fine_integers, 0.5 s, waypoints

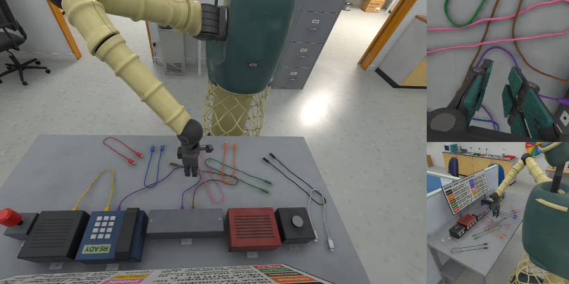R 597 -270 899, 0 0 -100, 100 -7 0, 27. Base. Camera 1024 -234 1593, -64 7 -77, 3 100 6
59713,-26960,89926,22919,21447,7,2680,0,0,0

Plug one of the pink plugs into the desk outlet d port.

56125,-27082,89651,16500,26722,-4,3081,-2,0,-2
